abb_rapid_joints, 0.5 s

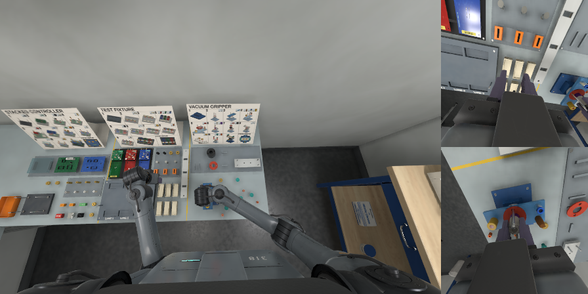R joints 3 3 -59 86 -37 -83 5, 212 75 105, 0 0 -100, 100 0 0, 22. L joints -18 -7 20 111 2 -91 -23, 299 348 157, 0 0 -100, 1 -100 0, 34. Torso joints 726. Base. Camera 212 -2 980, 31 -1 -95, -3 -100 0
T_ROB_R: MoveAbsJ [2.5,3.3,-58.9,86.3,-36.6,-83.4,5.3], vmax, fine, tool0;
T_ROB_R: g_MoveTo 21.7;
T_ROB_L: MoveAbsJ [-18.2,-7.1,20.1,110.9,2.3,-91.2,-23.3], vmax, fine, tool0;
T_ROB_L: g_MoveTo 34.2;
Set_torso [726.0];
Set_base [0.0,0.0,0.0];

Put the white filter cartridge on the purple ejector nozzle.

T_ROB_R: MoveAbsJ [2.0,3.2,-58.3,87.1,-36.9,-84.1,5.1], vmax, fine, tool0;
T_ROB_R: g_MoveTo 10.8;
Set_base [0.1,-0.1,0.0];
